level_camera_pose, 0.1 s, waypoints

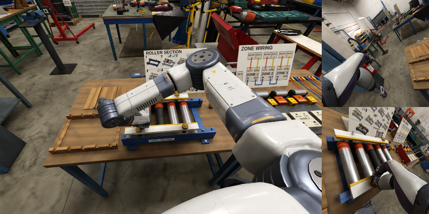R -96 525 370, 0 100 0, 70 0 71, 0, tips 15 57 117, 23 52 124, 6 57 125, -10 43 56, -22 42 51. L -530 173 88, -19 91 38, 41 42 -81, 96, tips 15 12 123, 21 -106 124, 4 -106 125, -13 -107 122, -28 -104 102. Base. Camera 658, 0 72 69, 100 0 0
R476631343500600500570500571000t500500500i500500500m500500500r500500500l500500500 L367543272481591538541542419096t500500500i500500500m500500500r500500500l500500500 B500500500

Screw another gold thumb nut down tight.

R476629343500600500566500575000t501482506i500504501m500500499r500498506l501499503 L367543272481591537541542419096 B500500499
